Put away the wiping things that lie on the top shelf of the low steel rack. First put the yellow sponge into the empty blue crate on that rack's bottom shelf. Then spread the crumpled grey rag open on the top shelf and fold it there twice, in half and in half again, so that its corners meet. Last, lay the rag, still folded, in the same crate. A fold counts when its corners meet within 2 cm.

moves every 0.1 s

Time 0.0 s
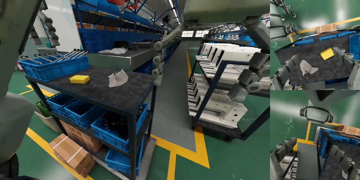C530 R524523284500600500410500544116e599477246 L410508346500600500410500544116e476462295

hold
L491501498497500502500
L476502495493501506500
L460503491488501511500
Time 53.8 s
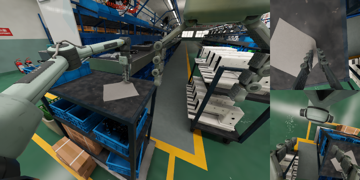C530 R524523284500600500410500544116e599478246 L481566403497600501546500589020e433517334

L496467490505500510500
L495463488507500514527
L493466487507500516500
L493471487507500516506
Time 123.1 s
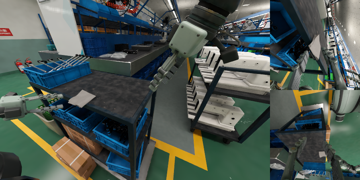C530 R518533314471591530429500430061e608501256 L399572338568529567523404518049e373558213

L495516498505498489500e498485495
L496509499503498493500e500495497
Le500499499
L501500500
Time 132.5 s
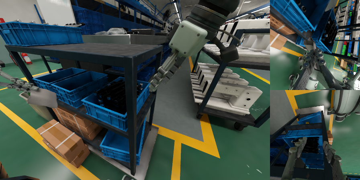C530 R518533314471591530429500430061e608501256 L381552335571566525560425529004e363520238

hold
hold
hold
hold
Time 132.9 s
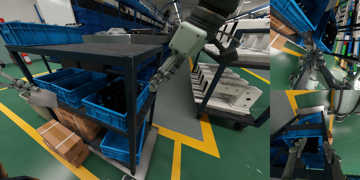C530 R518533314471591530429500430061e608501256 L381552335571566525560425529004e363520238

L506510499499497501500
L513521497497493501500
L520530496496490502500
L524537496495487503500
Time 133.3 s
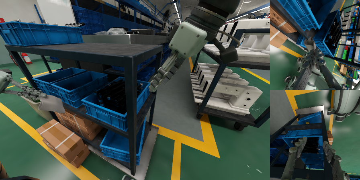C530 R518533314471591530429500430061e608501256 L388562333566569530557428540004e364519233

L526540495494486503500
L527541494494486503500e506492484
L527541495494485503500e505491489
L527542495494485503500
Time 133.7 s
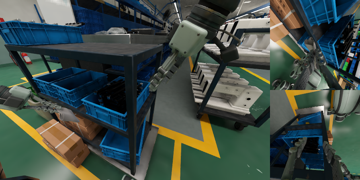C530 R518533314471591530429500430061e608501256 L401580331555575537549435558004e366515226

L526541495494486503500
L527542495494486503500
L527542496494487503500
L527541495495488503500e501477539
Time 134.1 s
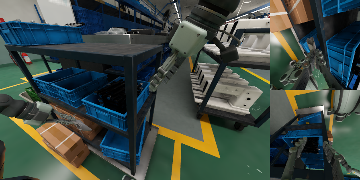C530 R518533314471591530429500430061e608501256 L413599329544580541538442572004e367505233

L528541495496492502500
L528539495497496501500
L522531495
L516521497499500501500
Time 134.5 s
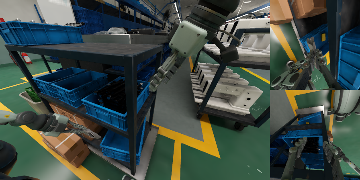C530 R518533314471591530429500430061e608501256 L423614327540582541535445576004e369498256

L513516498499501500500
L513516497499501500500
L514518498
L519523499500501500500e511510545
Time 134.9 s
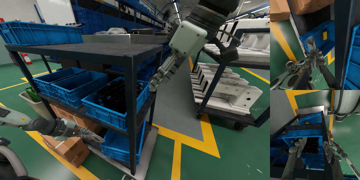C530 R518533314471591530429500430061e608501256 L430622327540583540536446576004e375494277

L522527500502501499500e503525536
L526526503505500499500e500534531
L529524508509499499500
L525519510510499499500
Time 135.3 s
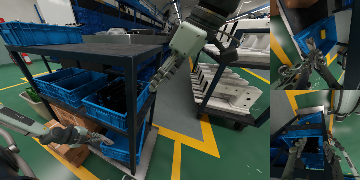C530 R518533314471591530429500430061e608501256 L442634329542577548535438570004e375510290

L520513509509499499500
L513507506506499499500
L505503502
hold
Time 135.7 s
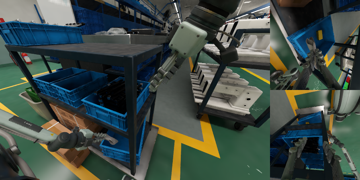C530 R518533314471591530429500430061e608501256 L446636331542573554534433566004e373521291

hold
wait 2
L502501501
L509507503503499501500
L517515506506499503500
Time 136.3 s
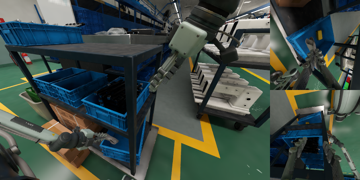C530 R518533314471591530429500430061e608501256 L447637332542573554534432565004e372525291

L523521508509498505500
L527524511510497507500
L528525515510497506500
L527523520509497503500
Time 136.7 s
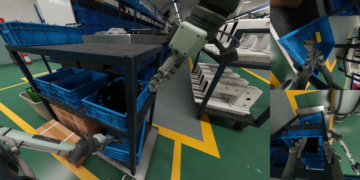C530 R518533314471591530429500430061e608501256 L460648337533567566538426556004e373555286

L523518527508497500500
L519514533507497498500
L515511537505497496500
L513509539505496494500
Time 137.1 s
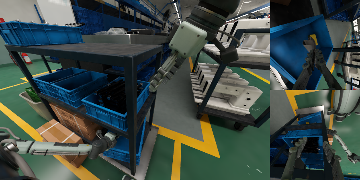C530 R518533314471591530429500430061e608501256 L469655351530560574533420550004e381574284

L512509539505497493500
L512509539504497494500
L512508539504497494500
L511508537504497494500
